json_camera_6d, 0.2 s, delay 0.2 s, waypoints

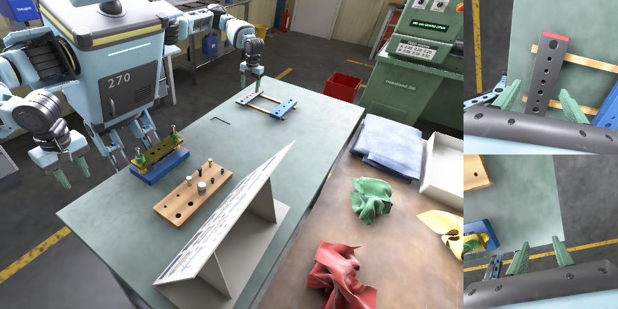R -421 63 664, -5 74 67, -58 52 -62, 43. L 95 -349 1287, -5 75 66, 82 41 -40, 74. Base. Camera 660, 4 -74 -67
{"right": {"position": [-0.421, 0.063, 0.664], "rotation": [0.814, 0.414, -0.407, -0.579, 0.524, -0.625], "gripper": 0.043}, "left": {"position": [0.095, -0.349, 1.287], "rotation": [0.575, -0.524, 0.628, 0.817, 0.411, -0.405], "gripper": 0.074}, "base": [0.000, 0.000, 0.000]}

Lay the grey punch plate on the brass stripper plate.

{"right": {"position": [-0.420, 0.063, 0.664], "rotation": [0.814, 0.414, -0.407, -0.579, 0.524, -0.625], "gripper": 0.043}, "left": {"position": [0.099, -0.327, 1.302], "rotation": [0.572, -0.528, 0.627, 0.819, 0.406, -0.405], "gripper": 0.074}, "base": [0.000, 0.000, 0.000]}
